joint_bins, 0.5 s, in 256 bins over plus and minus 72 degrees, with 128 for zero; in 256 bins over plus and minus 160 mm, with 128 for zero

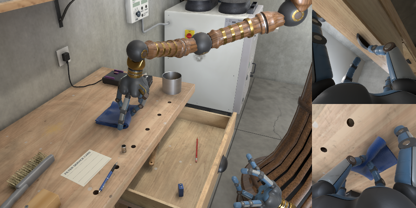R joints 20 71 -60 59 50 -98 66, 908 -192 199, 13 -6 -99, 78 -61 14, 5, tips 0 -3 178, 116 0 177, 0 23 177, -116 0 177. L joints 66 48 -147 77 -129 -79 171, 552 142 7, 62 -63 47, 33 -34 -88, 41, tips 0 30 178, 144 0 160, 0 -30 179, -145 0 159. Torso joints 279. Camera 1122 749 820, -28 -81 -52, -94 34 -2

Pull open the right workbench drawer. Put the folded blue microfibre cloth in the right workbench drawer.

136 122 118 163 130 114 152 0 128 128 128 128 128 128 128 128 129 128 128 128 128 128 128 128 128 128 128 52 128 128 128 128 128 128 128 128 128 128 128 128 129
